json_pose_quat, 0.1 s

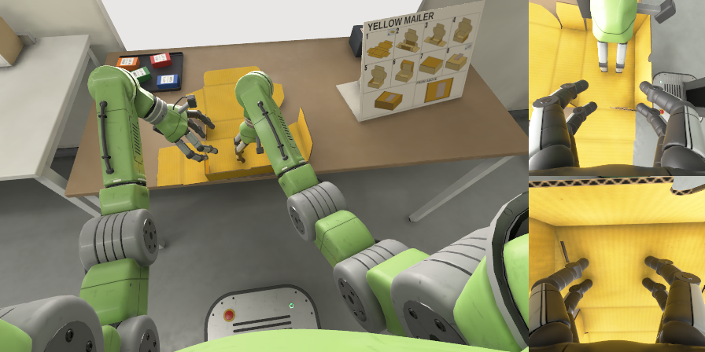R 563 -48 758, 1 0 -100, -3 100 0, 79, tips 18 -47 146, 18 48 147, -18 48 147, -18 -47 147. L 546 90 858, 1 -58 -82, -100 -6 3, 72, tips 19 39 147, 18 -49 147, -18 -39 147, -18 39 147. Base. Camera 94 -8 1425, 49 -7 -87, -13 -99 0
{"right": {"position": [0.563, -0.048, 0.758], "rotation": [0.004, -0.016, 1.000, 0.001], "gripper": 0.079, "thumb": [0.018, -0.047, 0.146], "index": [0.018, 0.048, 0.147], "middle": [-0.018, 0.048, 0.147], "ring": [-0.018, -0.047, 0.147]}, "left": {"position": [0.546, 0.090, 0.858], "rotation": [0.219, 0.697, -0.651, 0.209], "gripper": 0.072, "thumb": [0.019, 0.039, 0.147], "index": [0.018, -0.049, 0.147], "middle": [-0.018, -0.039, 0.147], "ring": [-0.018, 0.039, 0.147]}, "base": [0.000, 0.000, 0.000]}

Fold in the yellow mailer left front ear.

{"right": {"position": [0.561, -0.049, 0.743], "rotation": [-0.001, -0.014, 1.000, 0.001], "gripper": 0.080, "index": [0.018, 0.049, 0.148], "middle": [-0.018, 0.047, 0.147], "ring": [-0.018, -0.052, 0.148]}, "left": {"position": [0.576, 0.093, 0.862], "rotation": [0.257, 0.695, -0.626, 0.243], "gripper": 0.084, "thumb": [0.019, 0.045, 0.147], "index": [0.018, -0.055, 0.147], "middle": [-0.018, -0.045, 0.147], "ring": [-0.018, 0.045, 0.147]}}
